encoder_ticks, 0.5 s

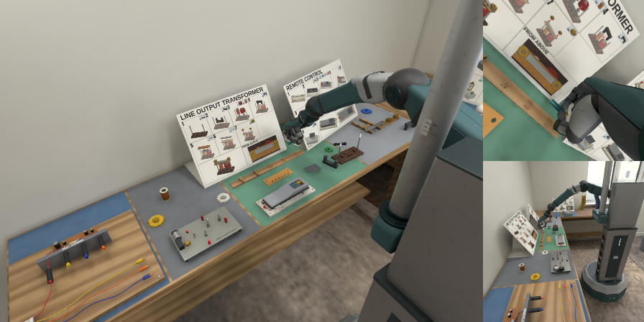R joints -87 64 62 18 -8, 86 737 74, 8 -2 -100, -5 100 -3, 0, tips 18 35 106, 19 56 108, 7 45 64. Torso joints 646. Base. Camera -584 -60 785, 37 70 -61, 86 -51 -6
1057,2777,2754,2256,1962,0,18,35,106,19,56,108,7,45,64,646,0,0,2048

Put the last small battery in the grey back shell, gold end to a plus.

1070,2751,2762,2369,2166,0,19,39,104,19,52,106,7,45,64,646,0,0,2048
